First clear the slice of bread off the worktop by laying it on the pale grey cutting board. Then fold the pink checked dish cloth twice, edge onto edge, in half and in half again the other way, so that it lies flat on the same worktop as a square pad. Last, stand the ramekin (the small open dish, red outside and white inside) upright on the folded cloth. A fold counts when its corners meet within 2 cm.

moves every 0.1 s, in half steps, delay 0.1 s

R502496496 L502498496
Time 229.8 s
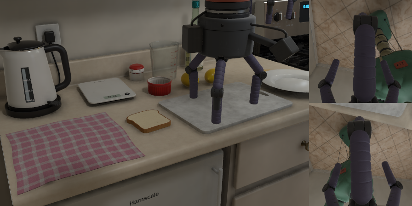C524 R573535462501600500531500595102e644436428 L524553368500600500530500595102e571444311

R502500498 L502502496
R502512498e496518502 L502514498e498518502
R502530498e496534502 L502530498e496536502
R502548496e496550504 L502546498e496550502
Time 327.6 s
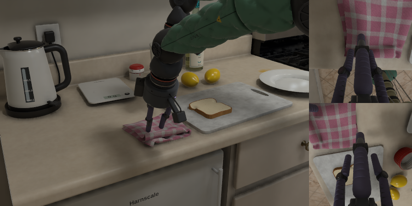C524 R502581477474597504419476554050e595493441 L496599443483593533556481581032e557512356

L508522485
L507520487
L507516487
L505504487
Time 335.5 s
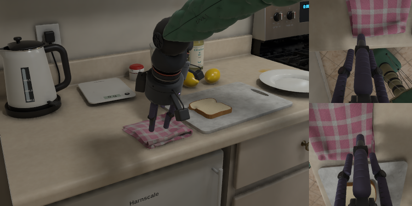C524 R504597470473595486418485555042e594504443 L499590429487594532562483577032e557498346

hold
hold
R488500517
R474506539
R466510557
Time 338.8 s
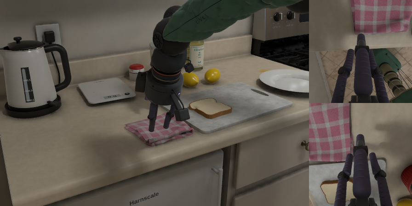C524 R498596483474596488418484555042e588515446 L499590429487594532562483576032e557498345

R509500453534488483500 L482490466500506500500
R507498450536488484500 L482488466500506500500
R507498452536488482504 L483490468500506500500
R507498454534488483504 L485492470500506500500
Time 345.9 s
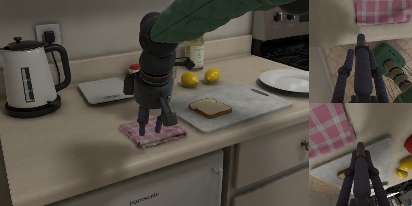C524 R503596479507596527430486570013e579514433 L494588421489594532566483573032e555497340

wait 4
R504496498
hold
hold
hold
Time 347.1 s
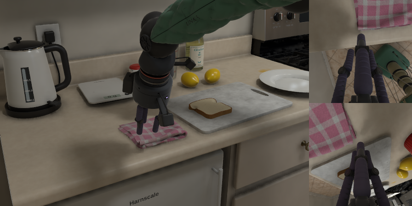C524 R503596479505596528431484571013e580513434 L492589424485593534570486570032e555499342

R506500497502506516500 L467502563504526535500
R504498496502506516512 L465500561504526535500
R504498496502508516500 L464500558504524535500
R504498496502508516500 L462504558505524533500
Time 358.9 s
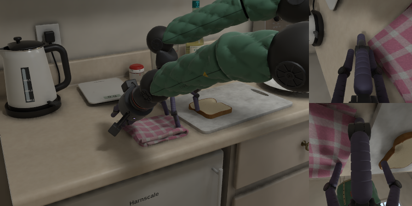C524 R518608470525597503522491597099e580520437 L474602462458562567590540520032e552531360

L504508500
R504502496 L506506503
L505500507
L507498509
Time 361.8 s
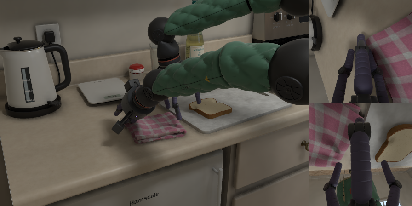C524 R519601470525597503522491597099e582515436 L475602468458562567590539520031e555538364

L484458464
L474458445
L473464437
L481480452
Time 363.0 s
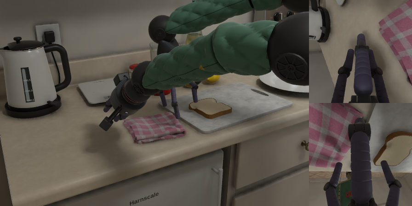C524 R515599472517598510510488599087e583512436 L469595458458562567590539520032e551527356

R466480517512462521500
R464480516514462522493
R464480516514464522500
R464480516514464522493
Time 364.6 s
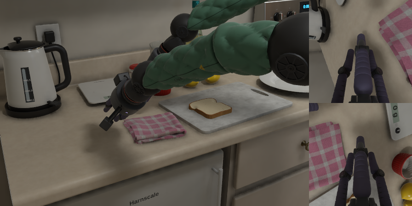C524 R487592484448582522444447564035e594504440 L469595458458562567590539520032e551527356

R463494504512464523500
R466498502512464521496
R468500503512466521500
R470502503512468519497e491552511
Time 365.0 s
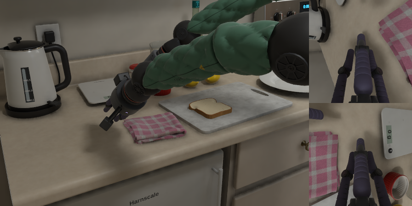C524 R481592485435574515440437549027e593506443 L469595458458562567590539520032e551527356

R468502503512466521500
R466502498512464521493
R464502498512462523500
R464504498514462524500
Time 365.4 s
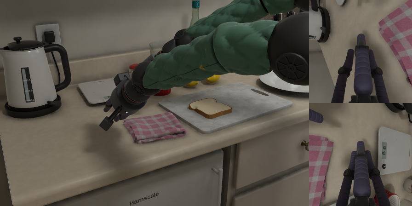C524 R473593486423564504440426529016e592518444 L469595458458562567590539520032e551527356

R466506498514462524500
R468512499514464524500
R474520501512466521500
R478530500510468519500e472630501
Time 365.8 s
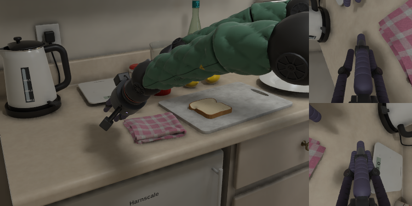C524 R467596486416553490446416510016e589534446 L469595458458562567590539520032e551527356

R486536501508472517500e473652491
R494528495507480513500e481626486
R500514496e489576491
hold
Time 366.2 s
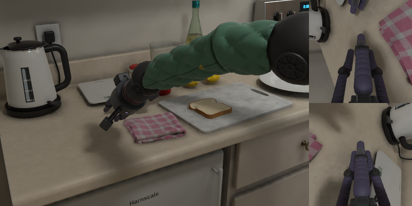C524 R464601487414547480452412500016e586551445 L469595458458562566590539520032e551527356

hold
hold
R512478485497506494500 L511486471503496494500
R521458472493510489500 L522474444505490488500
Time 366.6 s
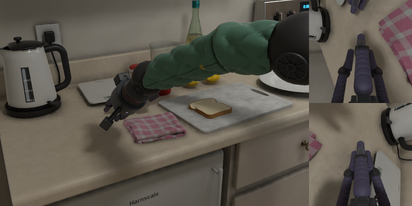C524 R465601486414547480452412500016e586553444 L470595457458562566590539521032e551526356

R530440461490514485504e528400487 L533462421508486485500
R541444452486518478500 L540462410508484481500
R546454449483522474500 L542470406508482479500
R550468443481524472500 L540476408508482479500
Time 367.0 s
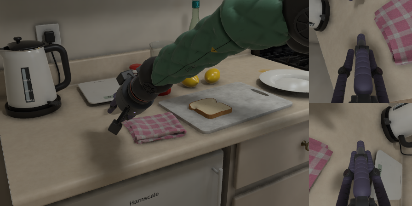C524 R470593480417554485444418511021e590538442 L475589444458563566591529530032e551512347

R551478439481526470505 L540480410508484481500
R551484439479526470500 L539484414508484481500
R549486439479526470500 L539486414508484481500
R549488441479526470500 L537486415506484481500
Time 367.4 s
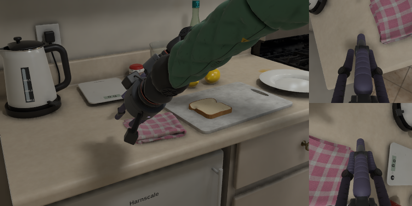C524 R479589470426566490434431530026e597520437 L481586429459564565590517541032e555501335

R549490441479526468505 L535486419506486483500
R550496443479526468500 L532488429506488485500
R550502443479526468505 L527492438505488487500
R553512441479528470500 L521494454505492488500
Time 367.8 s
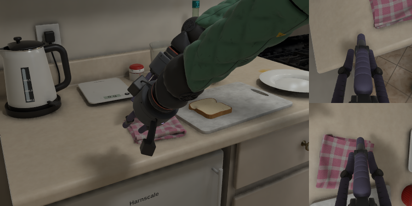C524 R488589460438578492429449550033e601508434 L487583415459566564587506549032e561495324

R555522439479528470500 L516496467503494492500
R555530435479528470500 L510498477503496494500
R551532441481526470500 L508500485
R537522458486516478500 L505502490500498498500
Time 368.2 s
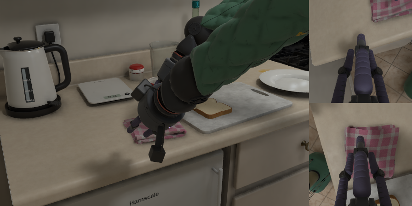C524 R497594449452587491432470567036e603502431 L490583410460566563585500553032e564493319

R518508480493508489500 L503498494
hold
hold
hold
R499514494
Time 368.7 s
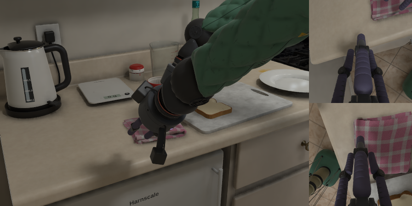C524 R501596446458590489434478572036e603502429 L490584409460567563585500553032e564493318

R497530492
R497542492
R498538496
R500532500
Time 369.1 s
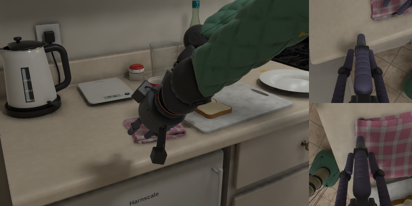C524 R500602445458590489434478572036e600505430 L490584409460567563585500553032e564493318

R500526500500500500493
R502516500
R502506498500500500485
R504506496500500500500
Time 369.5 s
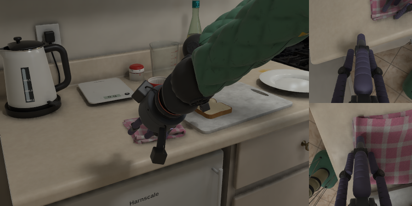C524 R499606445458590489434478572035e599507430 L490583409460567563585500553032e564493318

R505504494500500500490
R507504495500500500493
R508504497500500500490
R508504497500500500495
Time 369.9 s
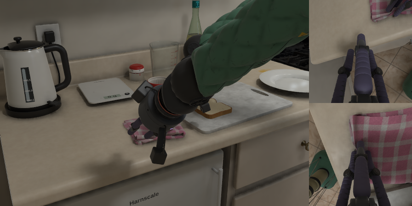C524 R500607445458590489434478572010e600507430 L490584409460567563585500553032e564493319

R508502499
hold
hold
hold
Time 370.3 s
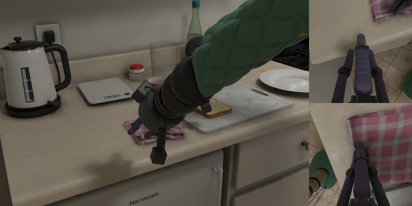C524 R501607446457590490434477572007e600507430 L490583409460567563585500553032e564493318

R504502496500500498495
hold
hold
hold
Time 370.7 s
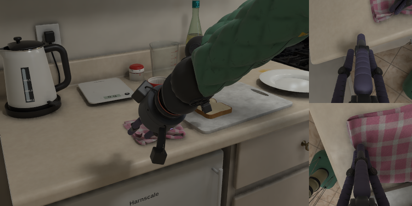C524 R501607446458590490434477572005e600507430 L490583409460567563585500553032e564493318

R502496496
R504484496
R504466500
R500446504
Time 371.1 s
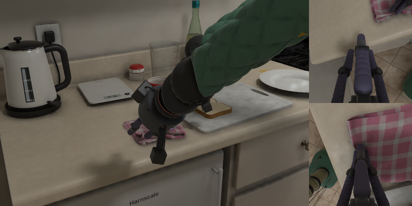C524 R501605446458590490434478572005e601506430 L490584409460567563585500553032e564493318

R495434508
R489432507
R489444507
R492466503
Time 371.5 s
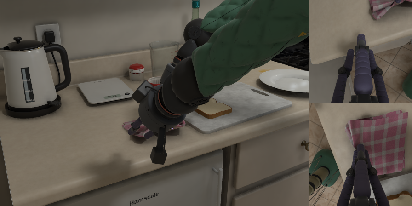C524 R500595447458590490434478572005e602502430 L490583409460567563585500553032e564493318

hold
hold
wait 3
R495466506500496502500e496506500
R489438511500492500500e492498501
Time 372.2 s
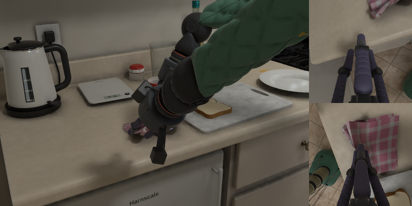C524 R499593447458590489434478572005e602501430 L490583409460567563585500553032e564493318

R482414520500490500500
R480416522500490500500
R477422530498490500500
R476428536500490500500
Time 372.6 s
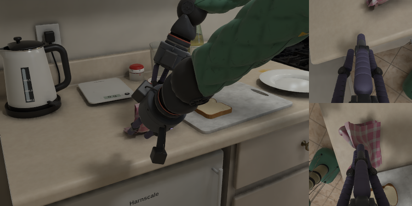C524 R495579451459590487430478568005e600499431 L490583409460567563584500553032e564493318

R473440543500490500500
R471450549500490500500
R468466555500490502500
R468478557500492502500
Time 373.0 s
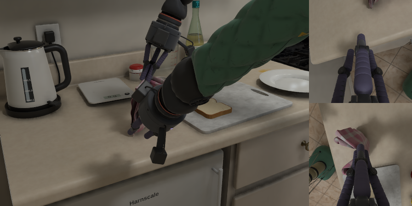C524 R491570458460590484426478564005e596501433 L490583409460567563584500553032e564493318

R468490555500492502500
R471492549500494500500
R480496532
R493496513502498500500
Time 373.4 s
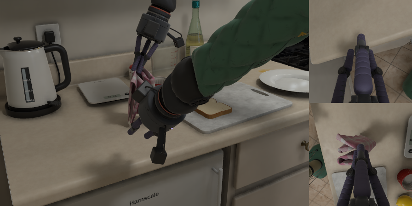C524 R485567469461590482423478560005e587510437 L490583409460567563584500554032e564493318

hold
hold
hold
hold
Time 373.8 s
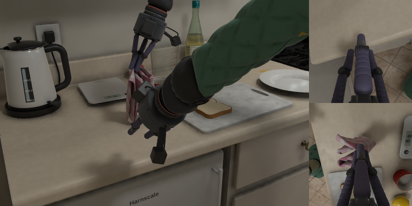C524 R483567471461590482422478559005e585513438 L490583409460567563585500553032e564493318

hold
R502498496
hold
hold
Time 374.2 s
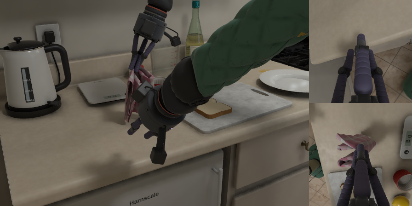C524 R483568471461590482422478559005e584513438 L490584409460567563585500553032e564493318

hold
hold
hold
hold
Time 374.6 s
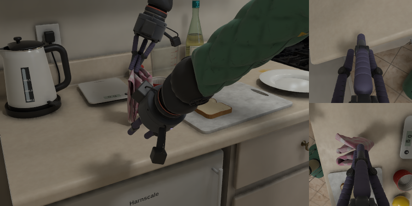C524 R483568471461590482422478559005e584513438 L490583409460567563585500553032e564493318

hold
hold
hold
hold
